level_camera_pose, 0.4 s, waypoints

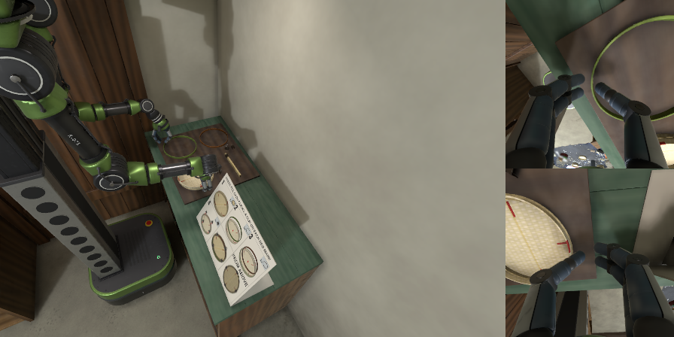R -140 953 732, 1 100 0, 49 -1 -87, 12, tips 0 -15 145, 12 14 146, -12 14 146. L -427 976 1065, -9 100 0, 100 9 -1, 15, tips 0 17 145, 12 -16 146, -12 -16 146. Base. Camera 1035, 7 74 67, 99 -10 0
R465738433501600500549499413012t500500500i500500500m500500500 L393744516491600500600509499015t500500500i500500500m500500500 B500500500

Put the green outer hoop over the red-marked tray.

R465738433501600500549500413012t500499501i500501500m500501500 L393752516491600500600509499006t500496500i500505500m500505500
